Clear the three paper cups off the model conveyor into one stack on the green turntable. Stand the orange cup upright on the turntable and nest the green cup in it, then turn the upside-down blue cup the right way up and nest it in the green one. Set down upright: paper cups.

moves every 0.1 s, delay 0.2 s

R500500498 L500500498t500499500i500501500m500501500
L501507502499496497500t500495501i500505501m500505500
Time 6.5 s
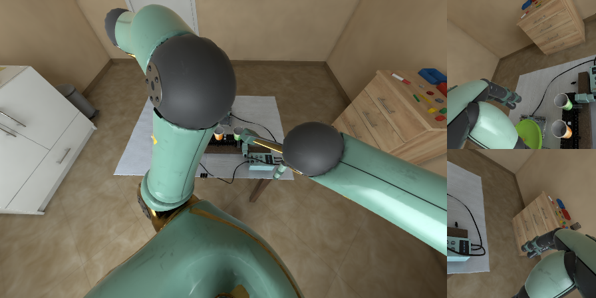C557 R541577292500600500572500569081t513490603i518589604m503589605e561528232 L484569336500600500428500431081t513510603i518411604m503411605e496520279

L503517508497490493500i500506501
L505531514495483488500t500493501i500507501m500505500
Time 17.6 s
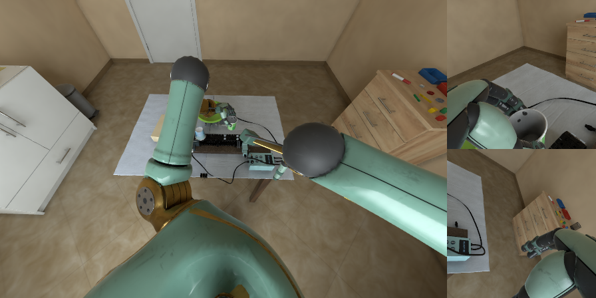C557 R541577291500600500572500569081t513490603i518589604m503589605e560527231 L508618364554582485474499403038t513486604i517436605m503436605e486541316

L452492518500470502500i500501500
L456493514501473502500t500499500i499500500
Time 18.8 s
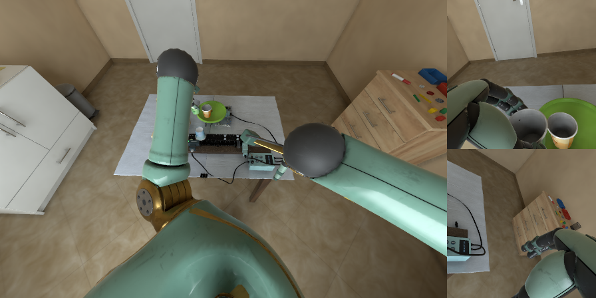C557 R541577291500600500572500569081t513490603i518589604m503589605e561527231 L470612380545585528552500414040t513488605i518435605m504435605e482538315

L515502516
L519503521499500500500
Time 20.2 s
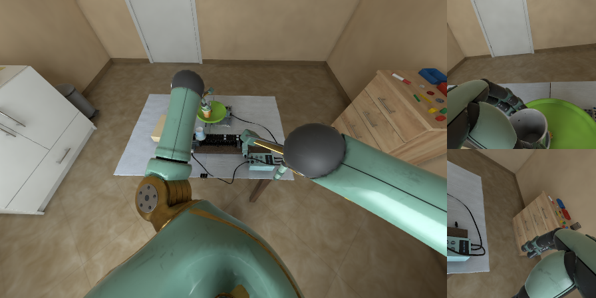C557 R541577291500600500572500569081t513490603i518589604m503589605e561527231 L480625393546585526552498415041t513488605i518435605m503435605e483551322

Lt500504500i500496500m500496500
Lt500505500i500495500m500495500
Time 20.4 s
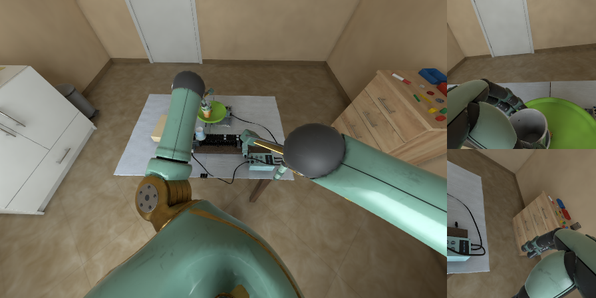C557 R541577291500600500572500569081t513490603i518589604m503589605e561527231 L480625393546585526552498415041t513488605i518435605m503435605e483552322

Lt500509500i500491500m500490500
Lt500507500m500492500
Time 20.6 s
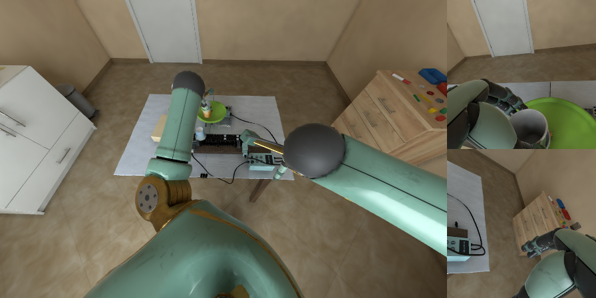C557 R541577291500600500572500569081t513490603i518589604m503589605e561527231 L480625393546585526552498415045t513490605i518432605m503433605e483552322

hold
hold
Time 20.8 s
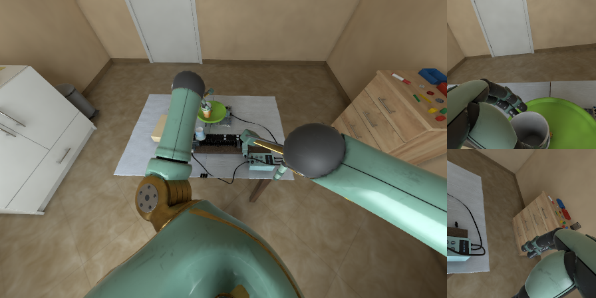C557 R541577291500600500572500569081t513490603i518589604m503589605e561527231 L480625393546585526552498415053t513494605i518428606m503428605e483552322

hold
hold
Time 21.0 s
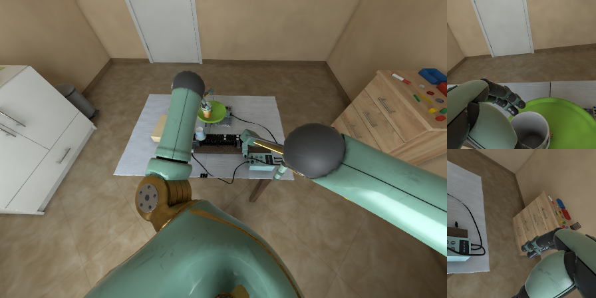C557 R541577291500600500572500569081t513490603i518589604m503589605e561527231 L480625393546585526552498415062t512498605i518424605m503423605e483552322

L501484496
L500471492e494478491
L498478474500501499500
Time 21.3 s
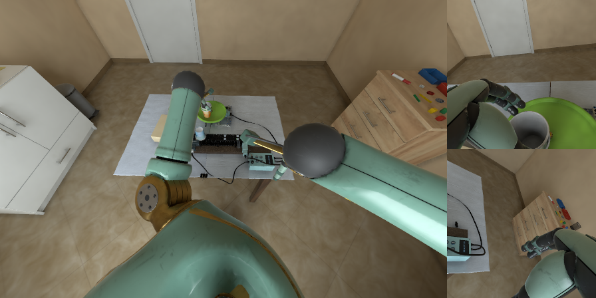C557 R541577291500600500572500569081t513490603i518589604m503589605e561527231 L480624393546585525552498415062t512498605i518424605m503423605e483552322

L496491457501501499500
L494499448502500499500
